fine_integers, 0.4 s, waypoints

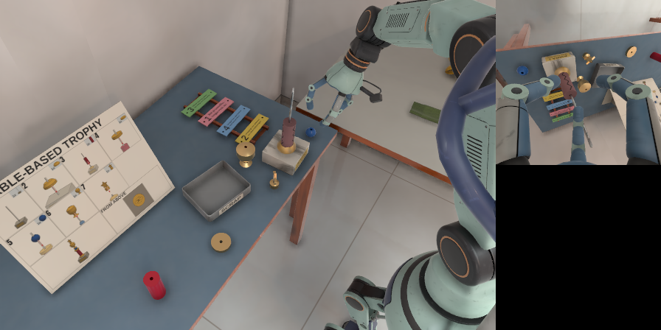R 402 -186 241, 20 34 -92, 47 79 40, 60, tips 0 -38 147, 33 19 147, -33 19 147. Base. Camera 131 526 976, 36 -49 -79, -81 -59 0
40220,-18580,24055,7932,28690,5985,5967,0,-3810,14698,3261,1878,14686,-3279,1875,14686,0,0,0

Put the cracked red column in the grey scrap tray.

46677,-20706,20090,8485,28294,6341,5922,0,-3833,14703,3252,1884,14692,-3250,1875,14666,4,3,0
